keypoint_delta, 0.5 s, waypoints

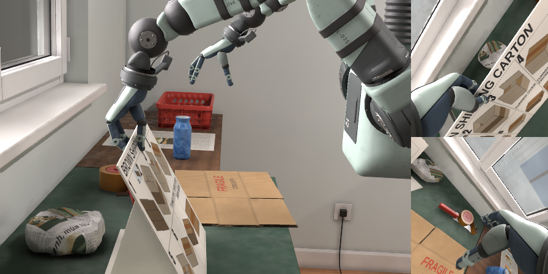R 24 201 1585, 0 100 0, -100 0 7, 81, tips 13 -10 103, 18 89 104, 3 89 105, -11 90 102. L -113 265 1094, 40 91 -3, 91 -41 -9, 0, tips 14 -36 103, 18 -45 104, 3 -44 106, -10 -44 101. Base. Camera 1274, 1 22 98, 100 -4 0

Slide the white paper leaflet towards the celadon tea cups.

R500500500 L501473500503499498495502499t505464475i498519489m502518489r500505498 B500500500
